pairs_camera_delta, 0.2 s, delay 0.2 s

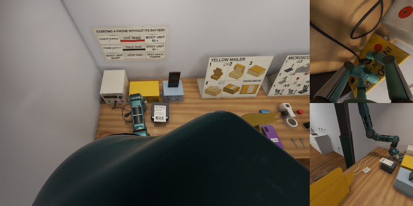R -105 9 927, -3 -19 98, -3 -98 -19, 33, tips 0 30 107, 19 11 153, -19 11 153. Base. Head -42 62. Camera 861, 0 -47 -88

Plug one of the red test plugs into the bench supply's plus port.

position x=+0 y=+1 z=-13 rotation rx=+0.0 ry=+2.8 rz=+5.3 grip=-1 thumb thumb_x=+0 thumb_y=+0 thumb_z=+0 index index_x=+0 index_y=+1 index_z=-1 middle middle_x=+0 middle_y=+0 middle_z=+0 | base forward=+0 left=+0 turn_left=+0.0 | head pan=+0.1 tilt=+0.0
